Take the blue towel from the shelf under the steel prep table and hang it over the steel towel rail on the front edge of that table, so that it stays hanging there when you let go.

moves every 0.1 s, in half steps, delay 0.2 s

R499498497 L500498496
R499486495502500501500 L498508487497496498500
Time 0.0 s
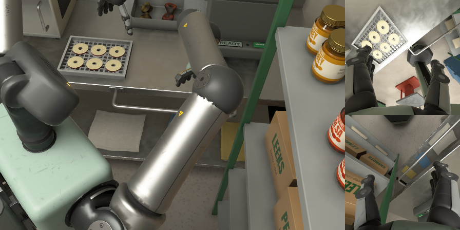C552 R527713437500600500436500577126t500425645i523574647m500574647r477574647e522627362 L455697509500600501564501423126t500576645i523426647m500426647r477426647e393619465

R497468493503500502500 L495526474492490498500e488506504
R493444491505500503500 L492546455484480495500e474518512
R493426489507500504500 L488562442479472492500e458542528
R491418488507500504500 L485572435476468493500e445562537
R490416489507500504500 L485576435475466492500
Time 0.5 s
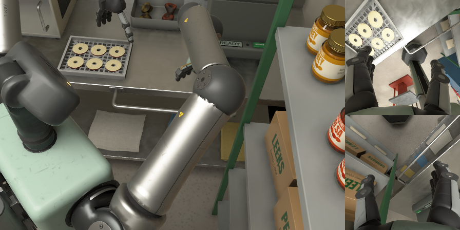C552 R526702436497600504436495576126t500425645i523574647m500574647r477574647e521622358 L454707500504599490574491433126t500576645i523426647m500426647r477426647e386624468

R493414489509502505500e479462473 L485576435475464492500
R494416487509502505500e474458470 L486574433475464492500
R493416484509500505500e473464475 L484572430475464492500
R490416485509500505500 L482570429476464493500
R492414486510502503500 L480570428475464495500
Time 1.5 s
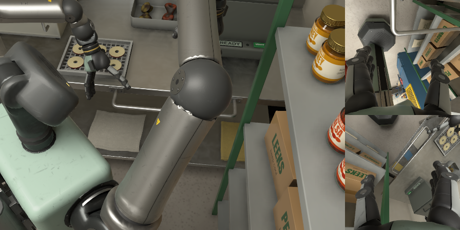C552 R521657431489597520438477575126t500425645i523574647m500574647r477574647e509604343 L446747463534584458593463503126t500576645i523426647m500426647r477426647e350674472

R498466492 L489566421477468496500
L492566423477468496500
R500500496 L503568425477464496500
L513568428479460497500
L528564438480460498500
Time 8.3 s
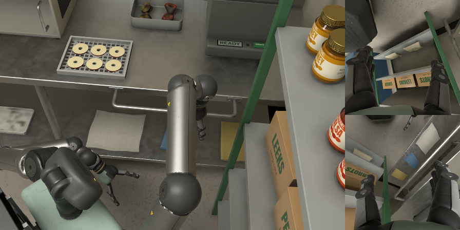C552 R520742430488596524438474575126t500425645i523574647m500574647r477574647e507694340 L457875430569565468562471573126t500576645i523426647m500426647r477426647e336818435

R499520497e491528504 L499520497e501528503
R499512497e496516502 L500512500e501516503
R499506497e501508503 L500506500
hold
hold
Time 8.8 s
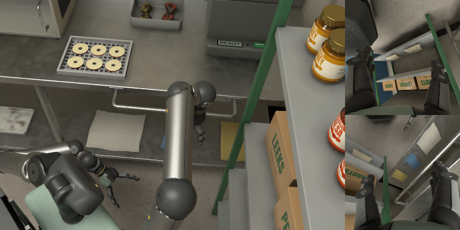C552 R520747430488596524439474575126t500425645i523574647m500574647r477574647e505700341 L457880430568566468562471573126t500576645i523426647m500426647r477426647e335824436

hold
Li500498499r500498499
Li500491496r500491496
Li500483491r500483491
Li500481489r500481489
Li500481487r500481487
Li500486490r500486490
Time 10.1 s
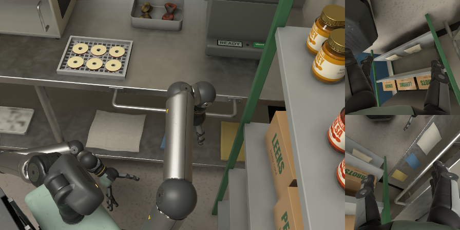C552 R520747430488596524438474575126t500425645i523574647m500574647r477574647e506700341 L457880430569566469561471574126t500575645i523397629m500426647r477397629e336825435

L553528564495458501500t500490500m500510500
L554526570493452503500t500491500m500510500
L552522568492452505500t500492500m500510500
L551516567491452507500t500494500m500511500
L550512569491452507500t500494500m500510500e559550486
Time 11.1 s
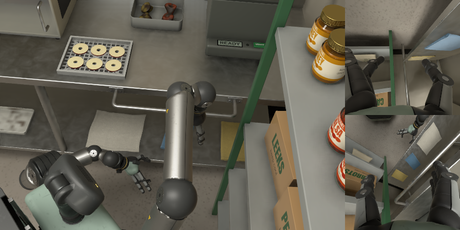C552 R520747430488596524438474575126t500425645i523574647m500574647r477574647e506700341 L483891466568571517488487598084t500553645i523397629m500451647r477397629e364850428

L543504565488454509500t500498500i500499499r500499499e587526506
L543502565488454509500t500497500i500498499m500499500e592518510
L542502567488452509500m500498500e593512516
L543502568488452509500m500498500e593502523
L543502568486454508500
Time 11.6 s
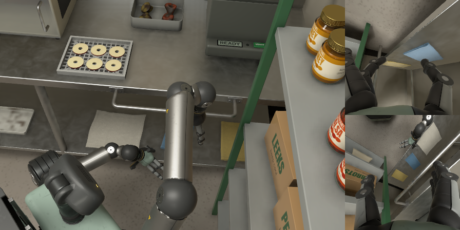C552 R520747430488596524438474575126t500425645i523574647m500574647r477574647e506700341 L493893483553578533452495587079t500552645i523397629m500455647r477397629e382856430

L543502568486454508500
L546504572488454509500i500499499
L549508578488454509500
L548514575487458506500
L537516555491470504500
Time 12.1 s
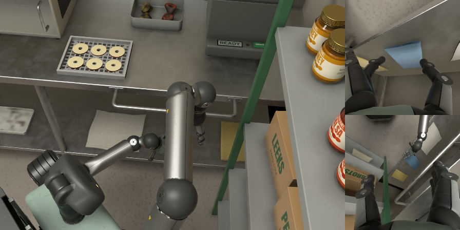C552 R520747430488596524438474575126t500425645i523574647m500574647r477574647e506700341 L506895505527587541417500555079t500550645i523398630m500453647r477397629e414850441

L524516530496484502500
L511510513
L502502504500498500500
hold
hold
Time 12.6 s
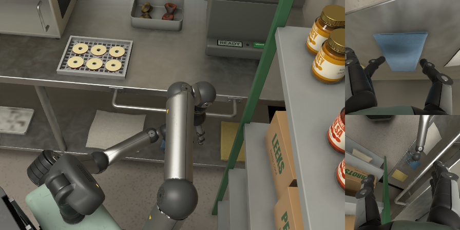C552 R520747430488596524438474575126t500425645i523574647m500574647r477574647e506700340 L513900516516590540407500538079t500550645i523399630m500453647r477397629e426843447

hold
L501502498
L503506499
L504508500
L504508500
L503508499
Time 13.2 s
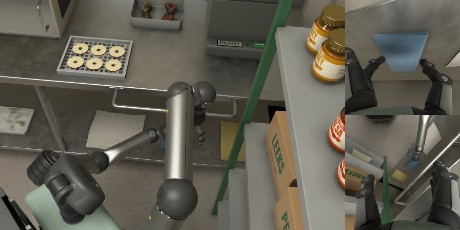C552 R520747430488596524438474575126t500425645i523574647m500574647r477574647e506700340 L513901516516590540407500537079t500550645i523399630m500453647r477397629e427843447

L503508499
L503510499
L503508499
L502508501
L502508501
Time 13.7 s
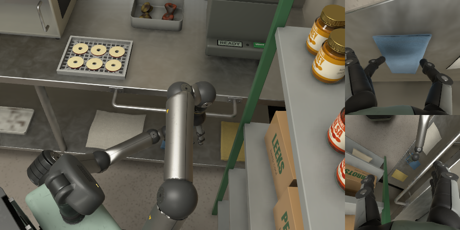C552 R520747430488596524438474575126t500425645i523574647m500574647r477574647e506700340 L514903516516590540407500537079t500550645i523399630m500453647r477397629e428842447

L503508499501502498500
L503508499
L501510498
L503508499
L503508499
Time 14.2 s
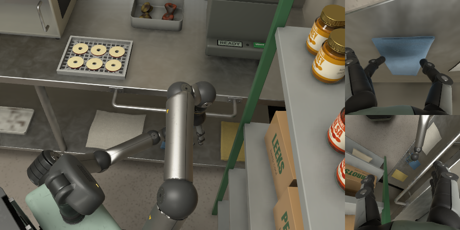C552 R520747430488596524438474575126t500425645i523574647m500574647r477574647e506700340 L515907517516590540408500538079t500550645i523399630m500453647r477397629e429842447

L500508500
L498508499
L498508499
L501510498
L501510498
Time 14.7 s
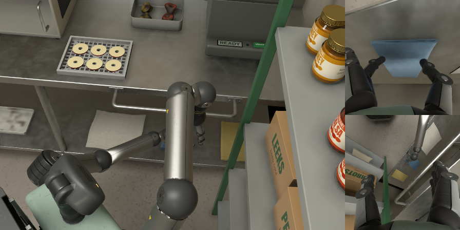C552 R520747430488596524438474575126t500425645i523574647m500574647r477574647e506700340 L515910517517590540408500538079t500550645i523399630m500453647r477397629e429841447

L498508499
L498508499
L498510499
L501508498
L498508499
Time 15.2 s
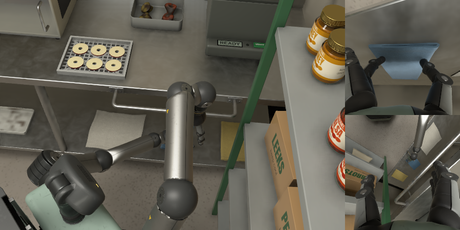C552 R520747430488596524438474575126t500425645i523574647m500574647r477574647e506700340 L515913517517590540408500538079t500550645i523399630m500453647r477397629e430841447

L500508500
L500510500
L499508497
L498510499t500499500
L498498499
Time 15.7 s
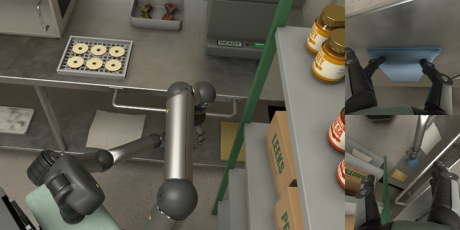C552 R520747430488596524438474575126t500425645i523574647m500574647r477574647e506700340 L515916517517590540408500538079t500549645i523399630m500453647r477397629e431840447

hold
hold
Lt500499500
Lt500499499
hold
hold
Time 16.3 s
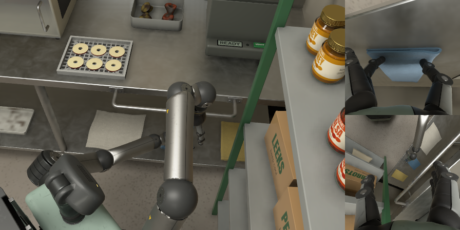C552 R520747430488596524438474575126t500425645i523574647m500574647r477574647e506700341 L515915517517590540408500538078t500549645i523399630m500453647r477397629e431840447

L498502499t500499500
Lt500497501m500503500
L501502498t500495501m500505500
hold
L499504497m500505500
Lt500497500m500505500
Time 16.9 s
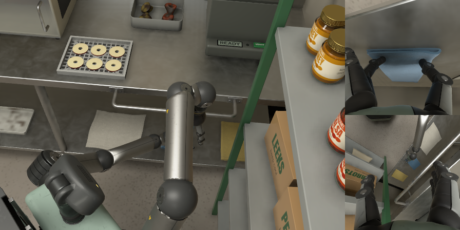C552 R520747430488596524438474575126t500425645i523574647m500574647r477574647e506700340 L515916517517590540408500538074t500546645i523399630m500455647r477397629e432840447

L498504499m500505500
Lt500496500m500505500
Lt500495500m500505500
Lm500505500
Lt500495500m500505500
Lt500495500m500505500
Lt500495500m500505500
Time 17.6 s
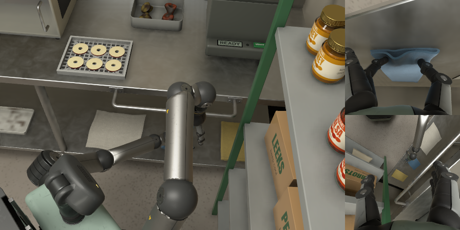C552 R520747430488596524438474575126t500425645i523574647m500574647r477574647e506700341 L515916517516590540408500538064t500543645i523399630m500462646r477397629e432840447

Lt500495500m500505500
Lt500495500m500505500
Lt500495500m500505500
Lt500495500m500505500
Lt500495500
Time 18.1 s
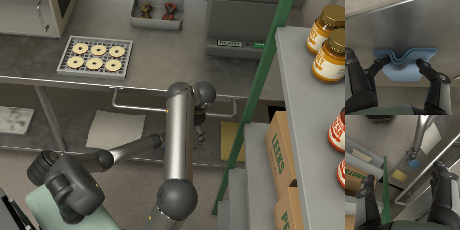C552 R520747430488596524438474575126t500425645i523574647m500574647r477574647e506700341 L515916517516590540408500538055t500539645i523399630m500467646r477397629e432840447

Lt500495500m500504500
Lt500495500m500504500
L499506497t500495500m500504500
Lt500495500m500504500
L499504497t500495500m500504500
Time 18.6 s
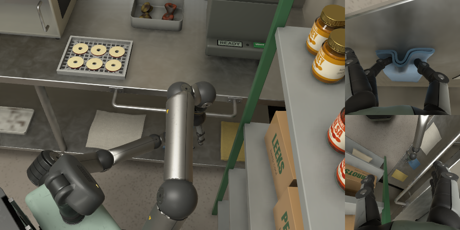C552 R520747430488596524438474575126t500425645i523574647m500574647r477574647e506700341 L515916517516590540408500538046t500535645i523399630m500471646r477397629e432840447

Lt500495500m500504500
Lt500495500m500504500
Lt500495500m500504500
Lt500495500m500504500
Lt500495500m500504500
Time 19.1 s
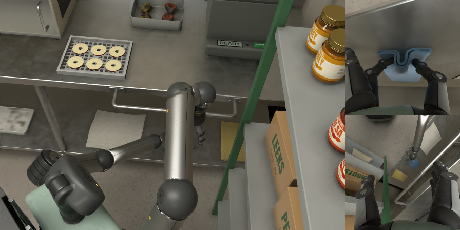C552 R520747430488596524438474575126t500425645i523574647m500574647r477574647e506700341 L515916517516590540407500538036t500530645i523399630m500476646r477397629e432840447

Lt500495500
Lt500495500m500504500
hold
Lt500496500m500504500
Lt500496501m500503501
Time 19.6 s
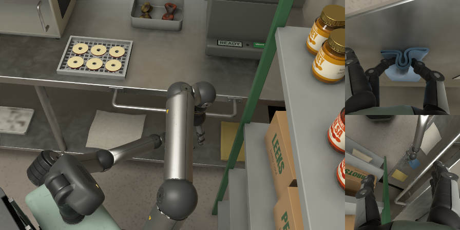C552 R520747430488596524438474575126t500425645i523574647m500574647r477574647e506700341 L515916517516590540407500538025t500524645i523399630m500481646r477397629e432840447

Lt500496501m500503501
Lt500495500m500504500
Lt500494500m500505500
Lt500494500m500505500
Lt500495500m500505500
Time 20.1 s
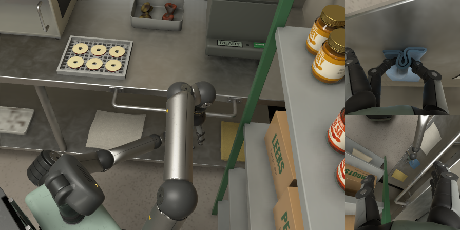C552 R520747430488596524438474575126t500425645i523574647m500574647r477574647e506700341 L515916517517590540408500538016t500519645i523399630m500486646r477397629e432840447

Lt500494500m500505500
L497504498t500499500m500506500
Lm500506499
Lt500488495i500501500m500517492r500503502
Lt500477489i500503502m500531481r500506505
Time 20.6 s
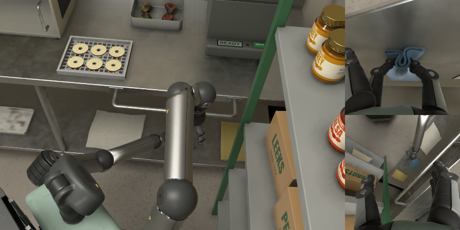C552 R520747430488596524438474575126t500425645i523574647m500574647r477574647e506700341 L515915517517590540408500538009t500516646i523399630m500489648r477397629e432840447

Lt500469483i500505504m500540471r500506505
L499504497i500505504r500506505
Li500504503r500506505
L499504497i500503502r500507505
Lr500507504
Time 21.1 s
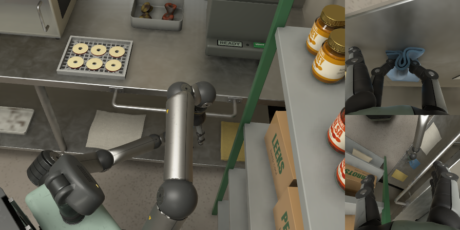C552 R520747430488596524438474575126t500425645i523574647m500574647r477574647e506700341 L515916517517590540407500538004t500514645i523408638m500492646r477405636e432840447

Li500501500r500507504
Lr500507504
Lr500507504
Lr500507504
hold
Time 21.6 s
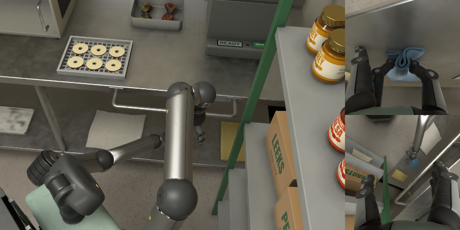C552 R520747430488596524438474575126t500425645i523574647m500574647r477574647e506700341 L515916517517590540407500538004t500514645i523415643m500492646r477416642e432840447

Lr500503501
hold
Lr500502500
L498496499
L498478499
L498454499
L499432497
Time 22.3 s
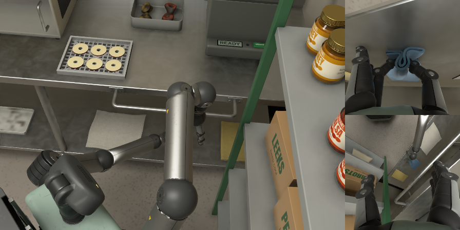C552 R520747430488596524439474575126t500425645i523574647m500574647r477574647e506700341 L515915517517590540408500538004t500513645i523416643m500492646r477423645e431841447

L497422493503500499500
L496416488507500497500
L493412484512498496500
L491410480515498495500
L494410471515500495500
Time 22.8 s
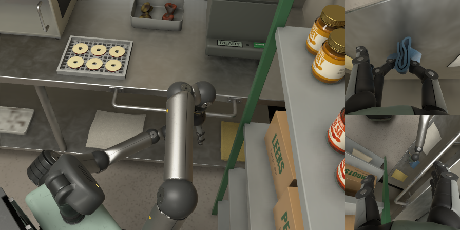C552 R520747430488596524438474575126t500425645i523574647m500574647r477574647e506700340 L515898516518589542408501538004t500513645i523416643m500492646r477423645e426843447

L498412461513500494500
L504416446507500492500
L510422436501498491500
L518430427497498489500
L522434420497498486500
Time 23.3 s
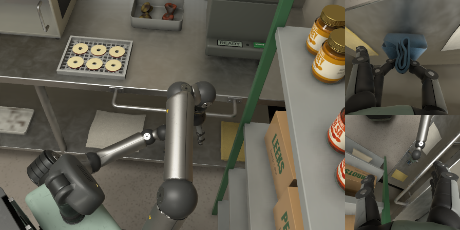C552 R520747430488596524438474575126t500425645i523574647m500574647r477574647e506700341 L514875506523582552407502538004t500513645i523416643m500492646r477423645e418846447

L524440417498496485500
L523444414498496485500
L526446410497498482500
L525448412495498481500
L525448412495498481500
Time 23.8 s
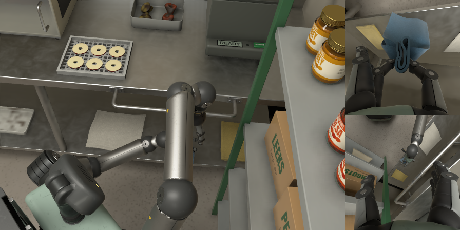C552 R520747430488596524438474575126t500425645i523574647m500574647r477574647e506700341 L521856482534580550408517535004t500513645i523416643m500492646r477423645e421848442

L523448411493498480500t500472484
L522448413493498480500
L520448412492500481500
L518446411492500481500
L513444412492500481500
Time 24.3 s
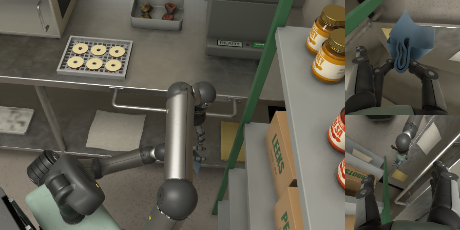C552 R520747430488596524438474575126t500425645i523574647m500574647r477574647e506700341 L528842458547574547412535532004t500513644i523416643m500491646r477423645e425847441

L510446425494502483500
L506456443494502487500
L503470464495500492500
L499488486
hold
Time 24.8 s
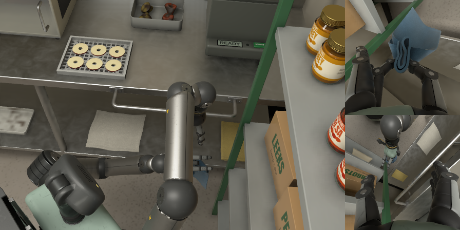C552 R520747430488596524438474575126t500425645i523574647m500574647r477574647e506700341 L531829439558569543419549531004t500512644i523416643m500491646r477423645e432844440

L498500499
hold
hold
hold
hold
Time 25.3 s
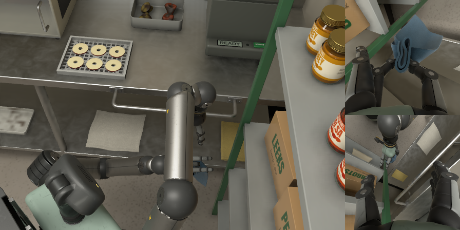C552 R520747430488596524438474575126t500425645i523574647m500574647r477574647e506700341 L531829438558569542419550530004t500512644i523416643m500491646r477423645e432844440

hold
hold
hold
hold
hold
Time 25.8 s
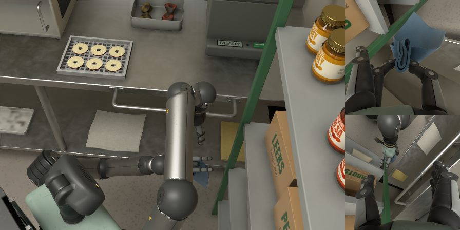C552 R520747430488596524439474575126t500425645i523574647m500574647r477574647e506700341 L531829438558569542419550530004t500512644i523416643m500491646r477423645e432845440

R498496499 L498496499e499496506
R498492499 L498490499e499490506
R498486499e501488503 L500484500501500498500e499486502
R499480497e501482503 L501478498e498480499
R499472497e501476503 L498472499e498474499
